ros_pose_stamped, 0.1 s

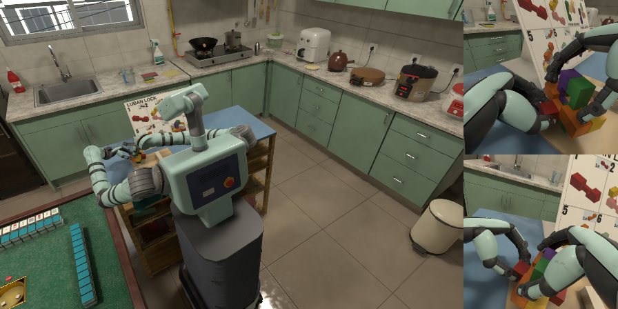R 554 170 76, 28 41 -87, 89 -44 7, 58, tips 13 4 104, 18 74 105, 4 75 105. L 569 191 44, -39 -65 -66, -86 51 0, 15, tips 14 -24 104, 19 -52 105, 4 -53 105. Base. Camera -668 349 927, 65 -44 -62, -57 -82 -1
right_pose: {position: {x: 0.5539, y: 0.1699, z: 0.0763}, orientation: {x: -0.816, y: -0.517, z: -0.235, w: 0.103}}
right_gripper: {position: 0.0582}
right_thumb: {thumb_x: 0.0128, thumb_y: 0.0038, thumb_z: 0.1041}
right_index: {index_x: 0.0179, index_y: 0.0743, index_z: 0.1049}
right_middle: {middle_x: 0.0038, middle_y: 0.0747, middle_z: 0.1052}
left_pose: {position: {x: 0.5692, y: 0.1907, z: 0.0444}, orientation: {x: 0.449, y: -0.791, z: 0.206, w: 0.361}}
left_gripper: {position: 0.0155}
left_thumb: {thumb_x: 0.0135, thumb_y: -0.0241, thumb_z: 0.1041}
left_index: {index_x: 0.0189, index_y: -0.0518, index_z: 0.1052}
left_middle: {middle_x: 0.0039, middle_y: -0.0526, middle_z: 0.1049}
base: {forward: 0.0000, left: 0.0000, turn_left: 0.000}

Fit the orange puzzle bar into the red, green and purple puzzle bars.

right_pose: {position: {x: 0.5534, y: 0.1693, z: 0.0805}, orientation: {x: -0.816, y: -0.517, z: -0.235, w: 0.103}}
right_gripper: {position: 0.0618}
right_thumb: {thumb_x: 0.0118, thumb_y: 0.0018, thumb_z: 0.1041}
right_index: {index_x: 0.0179, index_y: 0.0763, index_z: 0.1049}
right_middle: {middle_x: 0.0037, middle_y: 0.0767, middle_z: 0.1052}
left_pose: {position: {x: 0.5693, y: 0.1908, z: 0.0444}, orientation: {x: 0.449, y: -0.791, z: 0.206, w: 0.361}}
left_gripper: {position: 0.0007}
left_thumb: {thumb_x: 0.0182, thumb_y: -0.0571, thumb_z: 0.0881}
left_index: {index_x: 0.0165, index_y: -0.0296, index_z: 0.0948}
left_middle: {middle_x: 0.0041, middle_y: -0.0407, middle_z: 0.0997}
base: {forward: 0.0001, left: 0.0001, turn_left: 0.000}
